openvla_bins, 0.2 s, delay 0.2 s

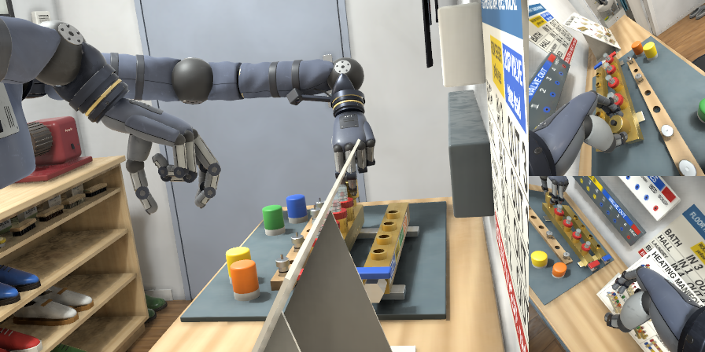R -110 28 819, 14 97 21, 99 -16 5, 46, tips 15 16 124, 24 77 125, 6 77 125, -10 40 66, -21 39 59. L 157 19 1236, 13 97 21, 11 -23 97, 27, tips 15 -25 124, 24 -67 125, 6 -68 125, -10 -43 56, -22 -42 51. Base. Camera 399, -14 -97 -21

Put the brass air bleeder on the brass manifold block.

128 128 128 128 128 128 120 128 128 128 128 128 128 128 128 128 128 128 128 128 128 128 128 128 128 120 67 115 98 128 131 128 128 125 128 128 126 128 128 129 129 128 128 128 128 128 128
